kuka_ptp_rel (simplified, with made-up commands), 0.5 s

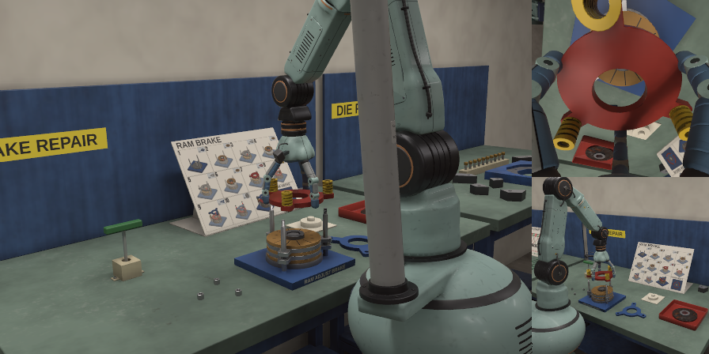R joints 10 3 132 0 39 3, 321 -62 174, -1 -1 -100, 97 -23 0, 124, tips 0 -71 148, 61 34 148, -60 35 148. Torso joints 306. Base. Camera -452 895 491, 66 -72 -21, -74 -67 -3

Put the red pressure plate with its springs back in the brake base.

PTP_REL {A1 -1.12, A2 1.31, A3 0.43, A4 -0.09, A5 -1.79, A6 2.38}
GRIP(109.2)
